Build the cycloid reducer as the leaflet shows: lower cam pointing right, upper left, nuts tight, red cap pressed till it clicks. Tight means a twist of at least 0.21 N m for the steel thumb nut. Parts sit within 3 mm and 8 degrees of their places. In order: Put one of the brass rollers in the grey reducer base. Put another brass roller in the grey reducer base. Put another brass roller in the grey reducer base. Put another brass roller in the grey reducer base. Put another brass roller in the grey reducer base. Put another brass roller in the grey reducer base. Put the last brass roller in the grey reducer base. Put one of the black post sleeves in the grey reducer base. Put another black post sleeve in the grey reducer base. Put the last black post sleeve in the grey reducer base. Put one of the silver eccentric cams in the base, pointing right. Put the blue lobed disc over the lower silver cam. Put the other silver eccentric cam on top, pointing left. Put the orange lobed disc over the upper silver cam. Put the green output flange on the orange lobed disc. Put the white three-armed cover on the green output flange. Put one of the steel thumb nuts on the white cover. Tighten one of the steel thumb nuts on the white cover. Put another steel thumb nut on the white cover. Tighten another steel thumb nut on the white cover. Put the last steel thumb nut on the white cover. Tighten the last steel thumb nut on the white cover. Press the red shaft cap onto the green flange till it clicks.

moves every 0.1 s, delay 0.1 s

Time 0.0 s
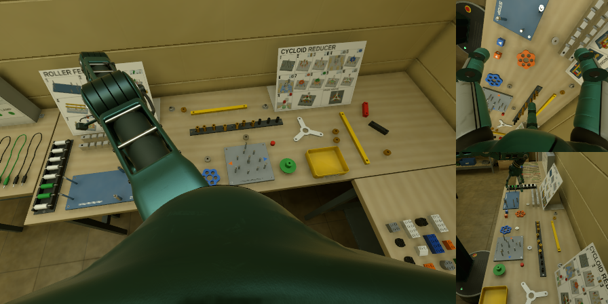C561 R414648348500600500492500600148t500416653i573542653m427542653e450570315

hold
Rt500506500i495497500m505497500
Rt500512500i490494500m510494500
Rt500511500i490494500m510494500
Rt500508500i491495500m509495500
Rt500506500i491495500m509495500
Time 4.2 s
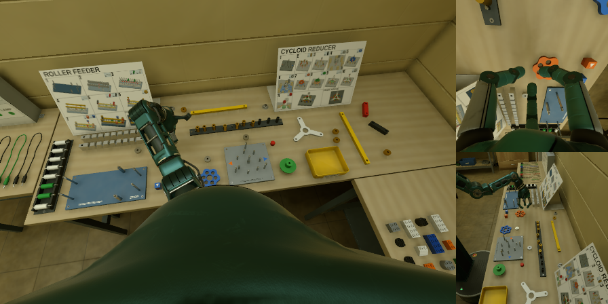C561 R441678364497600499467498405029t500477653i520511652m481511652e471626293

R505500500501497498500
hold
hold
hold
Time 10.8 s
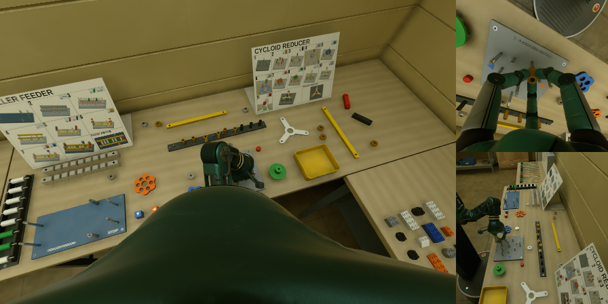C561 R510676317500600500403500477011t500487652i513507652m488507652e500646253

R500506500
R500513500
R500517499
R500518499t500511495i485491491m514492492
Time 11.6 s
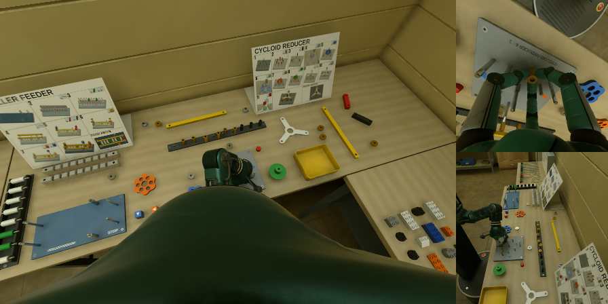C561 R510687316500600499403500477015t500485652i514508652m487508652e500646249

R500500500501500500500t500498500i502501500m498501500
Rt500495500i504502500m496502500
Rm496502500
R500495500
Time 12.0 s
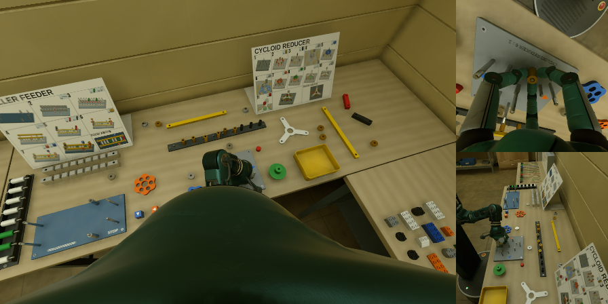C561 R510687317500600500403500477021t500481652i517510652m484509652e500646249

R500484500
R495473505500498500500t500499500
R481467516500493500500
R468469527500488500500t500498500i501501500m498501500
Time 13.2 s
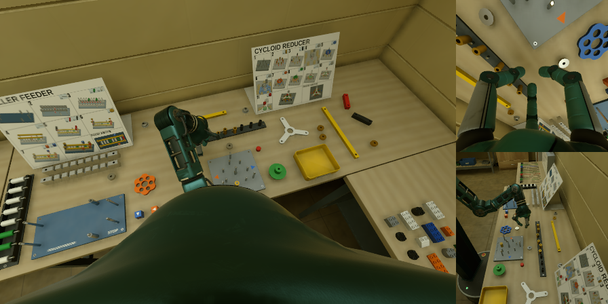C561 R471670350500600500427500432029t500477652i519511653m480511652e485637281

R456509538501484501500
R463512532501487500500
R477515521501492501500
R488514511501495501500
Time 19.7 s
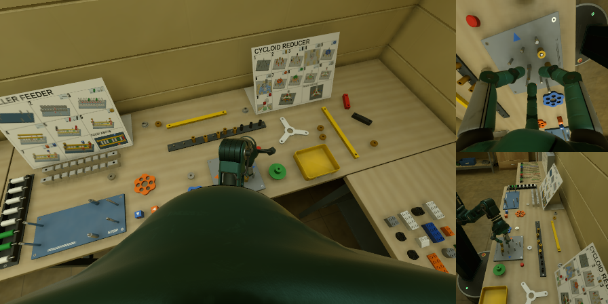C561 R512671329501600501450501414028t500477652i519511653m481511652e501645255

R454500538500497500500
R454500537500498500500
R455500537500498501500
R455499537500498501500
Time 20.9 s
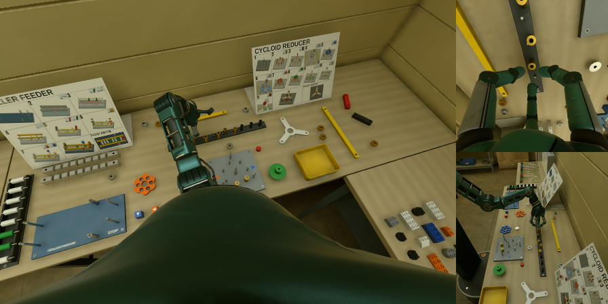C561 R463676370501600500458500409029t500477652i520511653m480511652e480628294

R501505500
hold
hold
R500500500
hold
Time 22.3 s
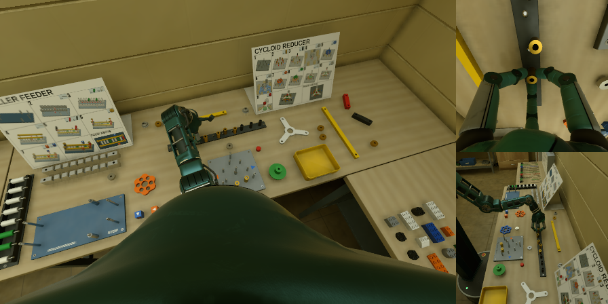C561 R463688370500600500468500405017t500483652i513508653m485509652e482630292

Rt500503499i494497497m505497498
R500496500t500509496i487492492m512493493
R500491500t500514492i480488487m519489487
R500481499t500515491i479488486m520489487
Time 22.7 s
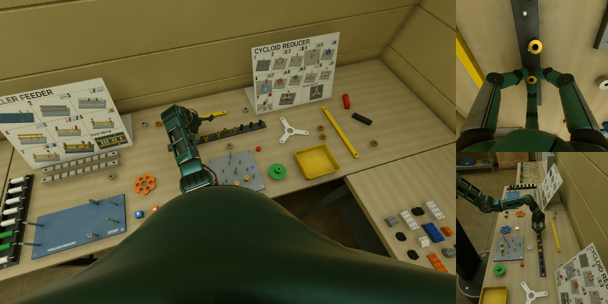C561 R463688370500600500468500405013t500484652i512507653m487508653e482630292

R503473496m518489488
R513474483
R524481469500501500500t500514493
R532491458499502500500
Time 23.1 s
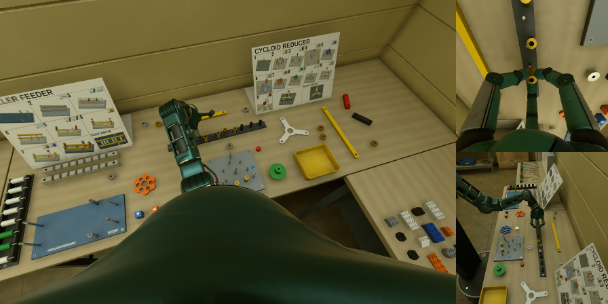C561 R465678367500600501468501405012t500485651i511507652m488507652e483632290

R535497455499502500500
R535500453499502500500
R535501454499502499500
R535501454499502499500
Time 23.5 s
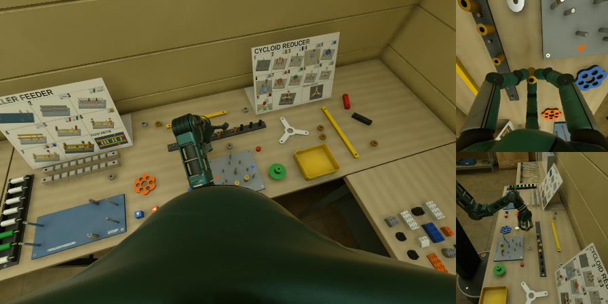C561 R478676349500600501465500406012t500485651i511507652m488507652e491641273

R535501454499502500500
R533500456499502500500
R530500461
R522500472499501499500
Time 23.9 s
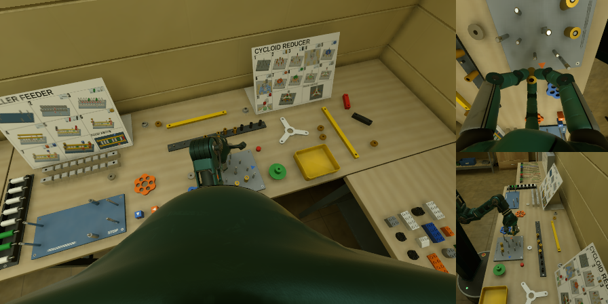C561 R493676330499600500462500407012t500485651i511507652m488507652e499645255

R514501482
R507501491
R503500496500501500500
R501500499
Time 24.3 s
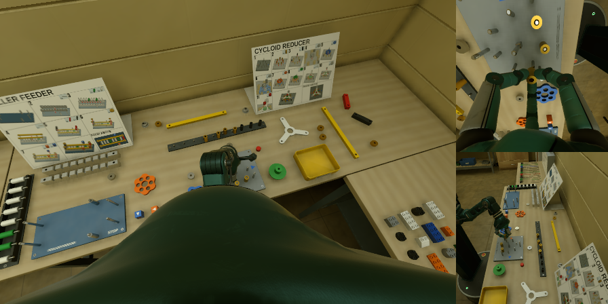C561 R500676321500600500462500408012t500485651i511507652m488507652e500646246

hold
hold
hold
R500506499
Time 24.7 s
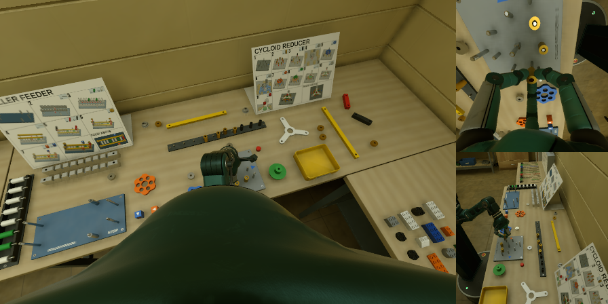C561 R500676321500600500461500408012t500485651i511507652m488507652e500646245

R501513498
R501517498
R500518499t500511495i485491491m514492492
R500518500t500504498i495497497m505497497
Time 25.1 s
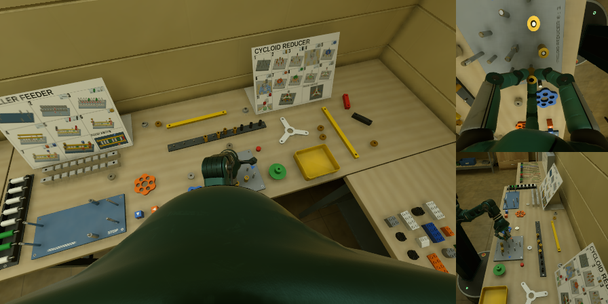C561 R500681320500600500461500408012t500485652i511506652m488507652e501646243

R500517500t500499500i501500500m499500500
R500511500t500499500i501501500
Rt500498500i501501500m499501500
Rt500498500i502501500m498501500
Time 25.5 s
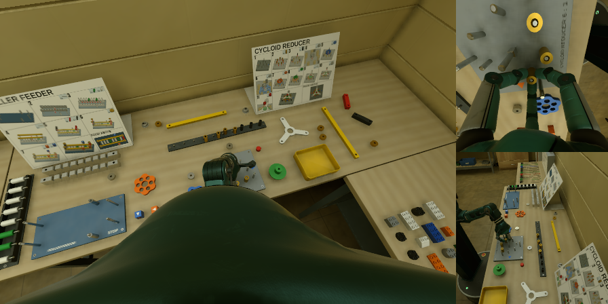C561 R500687320500600500461500408016t500483652i513508653m486508652e501646241

Rt500496500i503502500m497502500
Rt500498500
R500494501i504502500
R499483502m499501500
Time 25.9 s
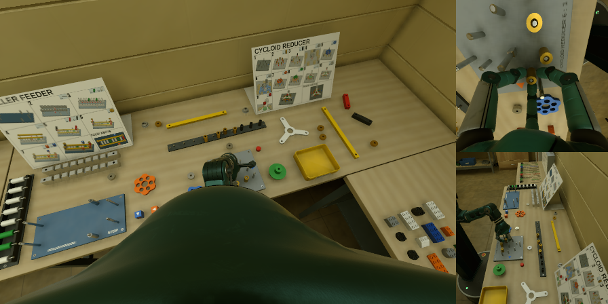C561 R500687320500600500461500408022t500480652i516509653m483510652e501646241

R494478512500501500500t500499500
R485483531
R477490548500505500500t500498500i502501499m498501500
R474495556500513500500
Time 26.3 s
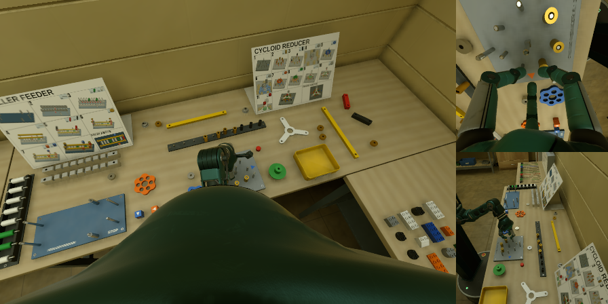C561 R496680329500600500459500409025t500479652i518511653m482510652e500646250

R473497557500517500500i501501500
R473498557500517500500
R474498555500516500500
R475499552500514500500
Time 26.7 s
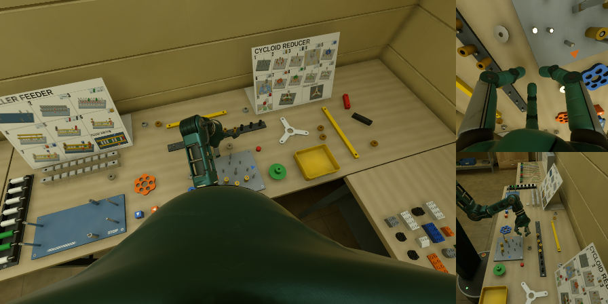C561 R485679353500600499439500421028t500478652i520511652m481511652e492640275

R479500545501511500500
R485500532501508500500
R491500519501505500500
R496500508
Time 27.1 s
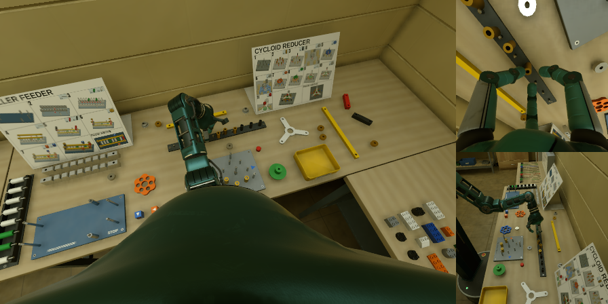C561 R477679370500600499428500431028t500478652i520511652m481511652e485629294

R498500503
hold
hold
hold
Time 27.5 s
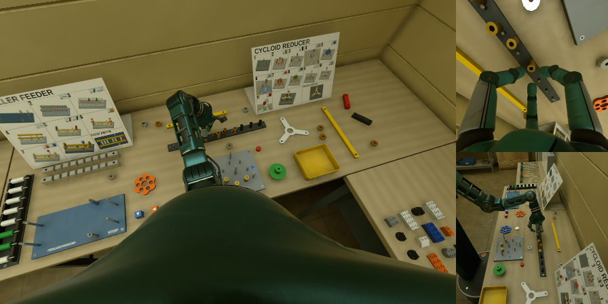C561 R476679371500600500427500431028t500478652i520511652m481511652e483627297

R500511501500506500500
R500522502500511500500t500502500i498499500m502499500
R500524502500509500500t500504500i496498500m504498500
R500520501i496498500
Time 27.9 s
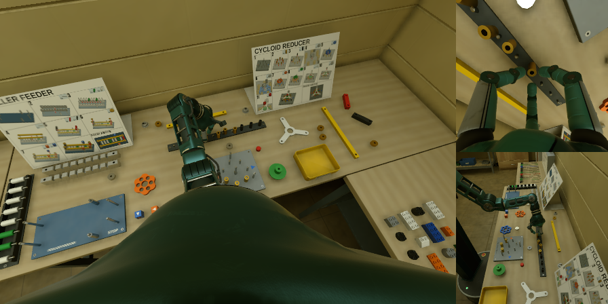C561 R476684372500600500421500439026t500479652i519511652m481511652e483626299

R500511500t500504500i496497500m504498500
R500504500t500504500i496497500m504498500
Rt500504500i495497500m504498500
Rt500502500i500500499m504498500
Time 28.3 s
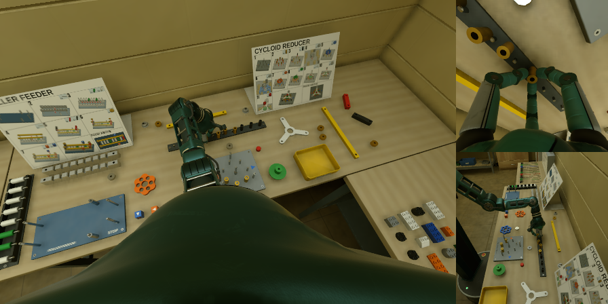C561 R476689372500600500420500440016t500484652i515508653m486508652e483625299

R500499500t500499500i500500499m504498500
R500496500t500503499i495497498m503498499
R500490500t500509496i487492494m509495494
R502479500t500513494i483490491m513492491
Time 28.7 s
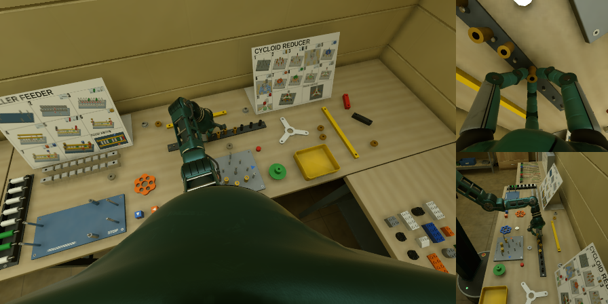C561 R476687372500600500420500440014t500484652i514508653m488507653e483625299

R506471498500499500500
R520468493i485491492m512493493
R536471487500498500500t500513494i485490491
R548482481t500514493i483489490m514491491
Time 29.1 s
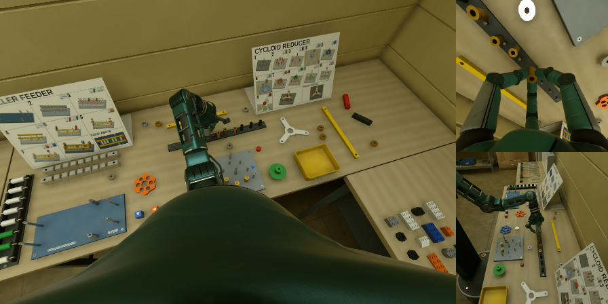C561 R482676370500600500421500439012t500485652i513507652m489506651e485627297

R553493477499498500500t500516492i481488488m516490490
R551499470t500516491i480487487m517490488
R546500464500499500500t500514493i483489490m514491491
R540500458500498500500t500512494i485490491m512493493
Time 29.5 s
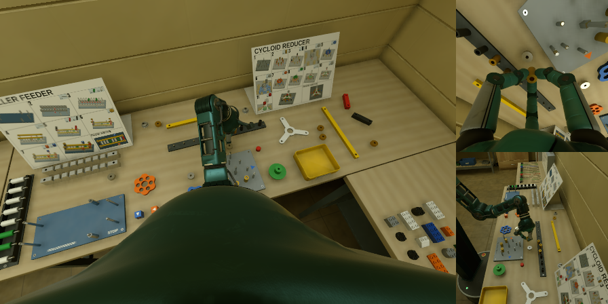C561 R503672359500600500422500437011t500485652i513507652m490506651e495635288

R536500454t500514493i483489490m514491492
R532502454499498499500t500515492i481488488m516490490
R528505458t500516491i480487487m517490488
R519508470i480487487
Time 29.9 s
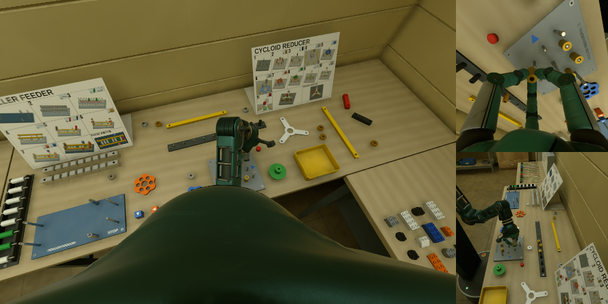C561 R517673340500600500424500435011t500485652i513507652m489506652e501642271

R511509483t500511495i486490492m511493494
R504507492500499500500i486490492
R502504497i486490492m511493494
Rt500512494i486490492m511493493
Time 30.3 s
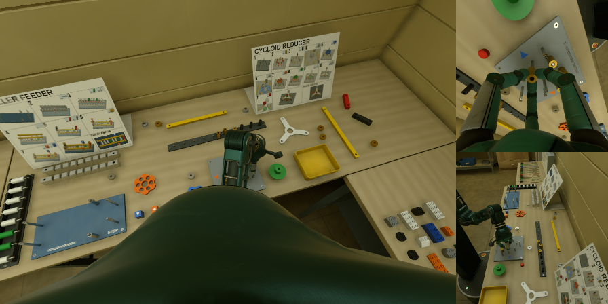C561 R522676333500600500425500434012t500485652i513507653m489506652e502644262

Ri486490492m511493493
Ri486490492m511493493
R500500500i486489492m511493493
Ri486489491m511493493
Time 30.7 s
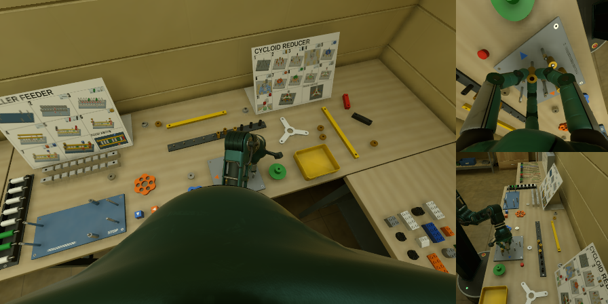C561 R522676333500600500425500434012t500485652i513507653m489506652e502644261

Ri487489491m511493493
Ri487489492m511493494
R499505499i487489492m511493494
R499512499i487489492m511492494
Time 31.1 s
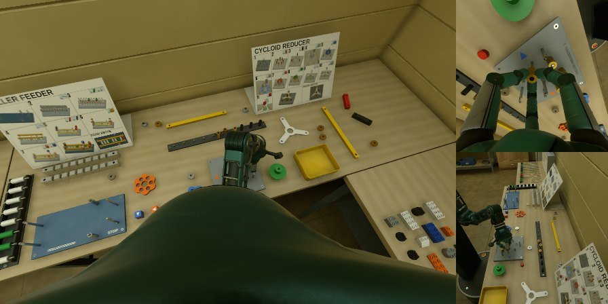C561 R522676333500600500425500434012t500485652i513507653m489506652e502644261

R499516500i487489492m511492493
R499518500t500509496i490492494m508494495
R499518500t500503498i497497498m503498498
R499516501t500499500i501500500m499500500
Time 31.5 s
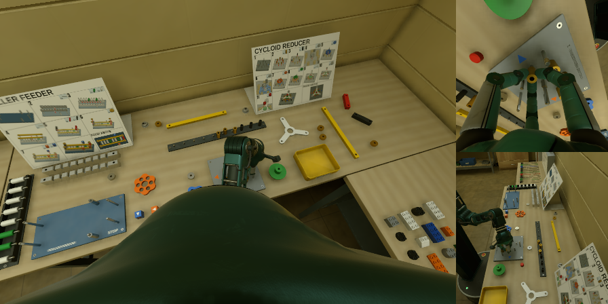C561 R522683333500600500425500434012t500485652i513507653m489506652e502645259

R500510500t500499500m499501500
Rt500498500i501501500m499501500
Rt500498500i502501500m498501500
R500500500t500495500i505503500m495503500
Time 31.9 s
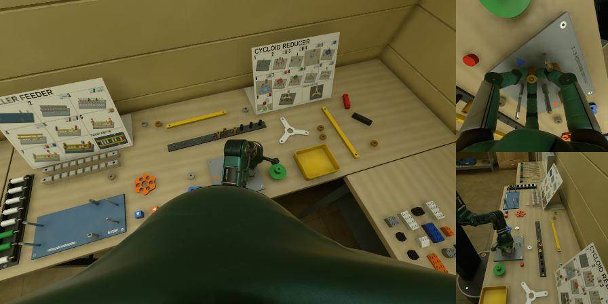C561 R521687333500600500425500434017t500482653i515508653m487507652e502645258

Rt500497500i504502500
R500495501m496502500
R500484501
R496476510500496500500
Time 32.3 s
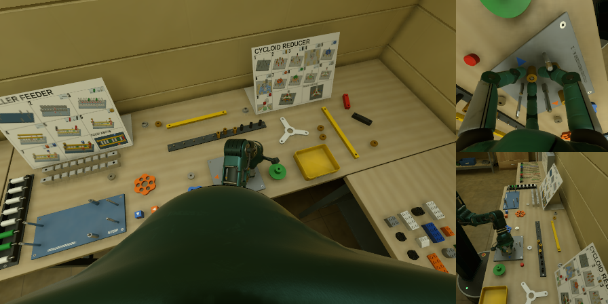C561 R521685333500600500425500434025t500479653i518511653m483510652e502645258

R489479529500488500500
R482487547500481500500t500498500i501501499m498501500
R478495556500479500500
R474499556500480500500t500499500
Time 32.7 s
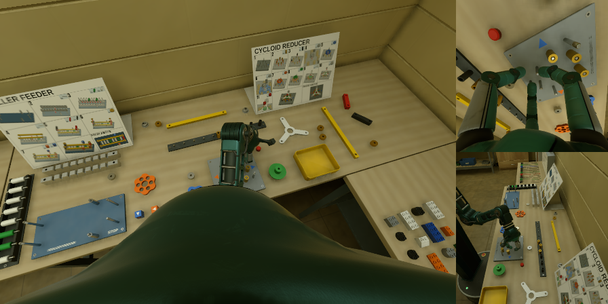C561 R516678347500600500439500421027t500478652i519511652m481511652e502643269

R467500552500480500500
R462500546501480500500
R458500540501481500500
R461501533501483501500
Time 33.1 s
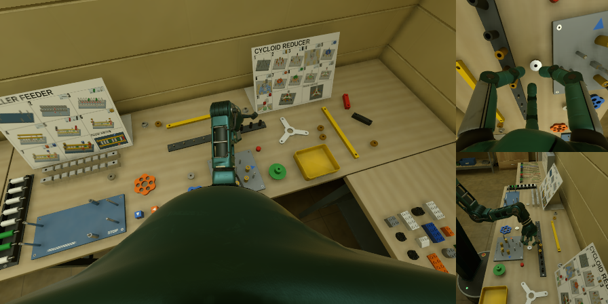C561 R502678368501600499465500407029t500477652i520511652m480511652e499636286

R470501522501487501500
R481501513501492501500
R491500506
R497500502500499500500
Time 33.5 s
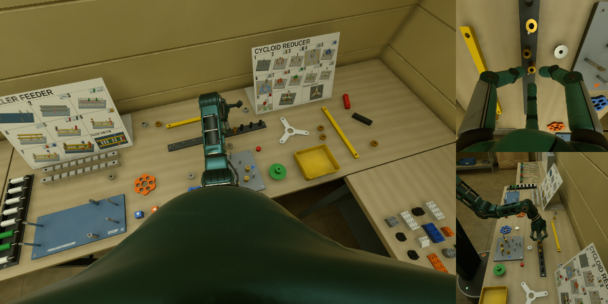C561 R491678377500600500480500402029t500477652i520511652m480511652e495630295

R499500500
hold
hold
hold
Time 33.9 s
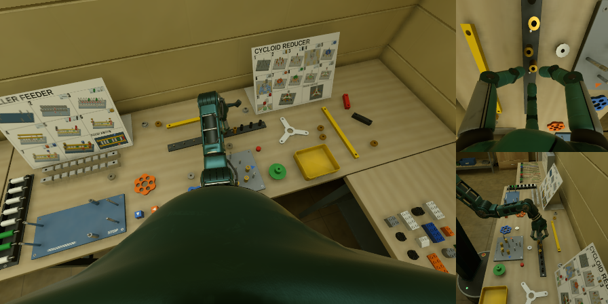C561 R490678377500600499481499402029t500477652i520511652m480511652e494630295

R500511499501500501500
R500522498t500503500i498499500m502499500
R501525498t500505500i497498500m504498500
R500520499t500505500i497498500
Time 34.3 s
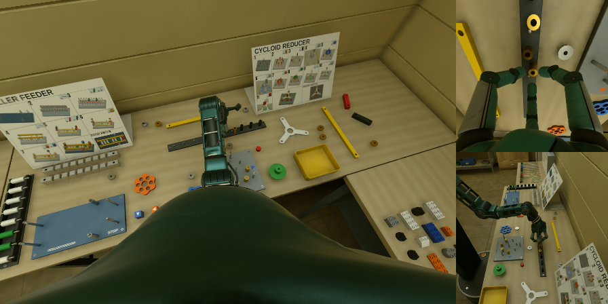C561 R490684377500600500481500402027t500479653i519511652m481511652e495631294

R500512500t500505500i496498500m504498500
Rt500505500i496498500m504498500
R500500500t500505500i496498500m504498500
Rt500505500i496498500m504498500
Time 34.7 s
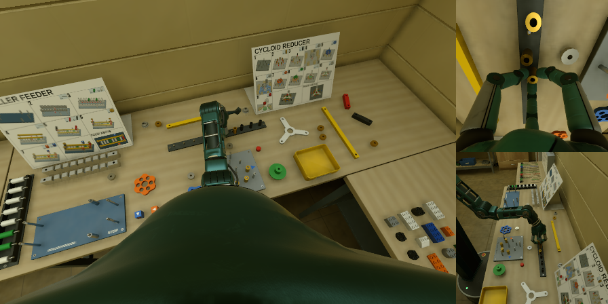C561 R490688377500600500481500402016t500485653i515509652m486508652e495631294

R500499500t500500499i501500500m504498500
R500496500t500506497i492496496m507496496
R500490499t500512493i485491491m514492491
R501481493t500515492i481489488m516491489
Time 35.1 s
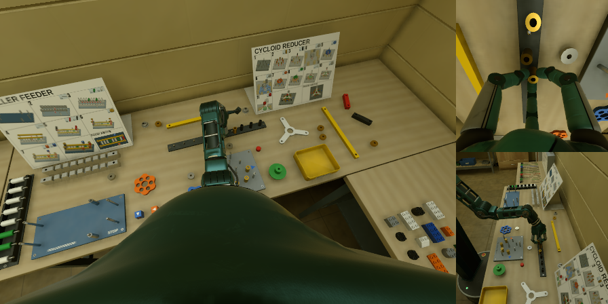C561 R490687377500600500481500402013t500487652i515508653m488507652e495631294

R502476483t500511495i485491492m512493493
R505478466t500511495i484490491m512493493
R507485450t500513493i482489489m514492491
R509491441499501500500t500515492i480488487m516491489
